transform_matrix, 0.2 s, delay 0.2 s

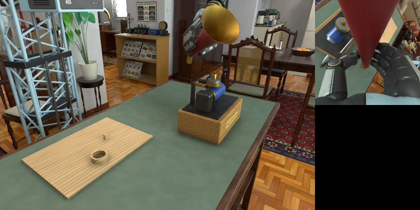R 737 -2 298, -25 -57 -78, -84 -26 47, 25, tips 0 -29 175, 30 20 178, 0 20 178, -30 18 178. Base. Camera 863 -894 446, -28 87 -41, 95 31 -1
matrix: 0.473 -0.844 -0.254 0.737 -0.777 -0.263 -0.572 -0.002 0.416 0.468 -0.780 0.298; gripper: 0.025; thumb: 0.000 -0.029 0.175; index: 0.030 0.020 0.178; middle: 0.000 0.020 0.178; ring: -0.030 0.018 0.178
base: 0.000 0.000 0.000

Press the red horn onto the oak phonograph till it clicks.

matrix: 0.586 -0.808 -0.056 0.811 -0.576 -0.367 -0.731 -0.062 0.570 0.461 -0.680 0.327; gripper: 0.011; thumb: 0.000 0.000 0.163; index: 0.030 0.004 0.172; middle: 0.000 0.003 0.172; ring: -0.030 0.003 0.172
